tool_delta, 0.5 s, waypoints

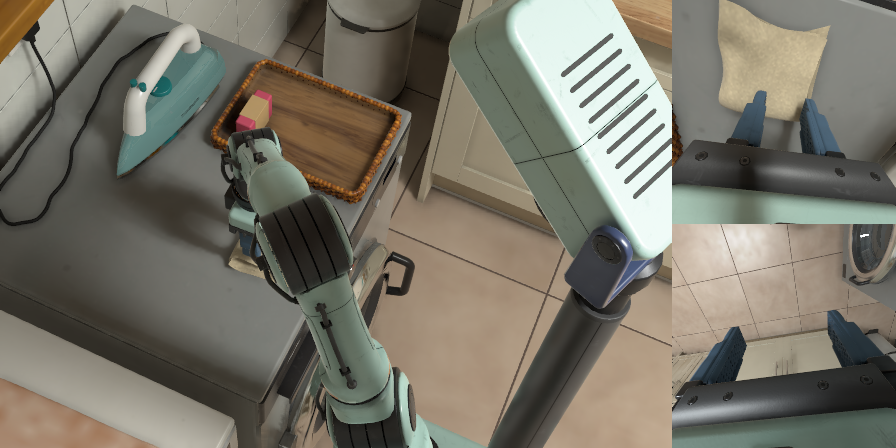R 511 1089 656, 0 100 0, -91 0 41, 94. L -51 1300 762, 1 100 -1, -38 0 -93, 40. Camera 1354, 5 85 52, 100 -5 0

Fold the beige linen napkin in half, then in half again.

R500500500 L502499535501500499497
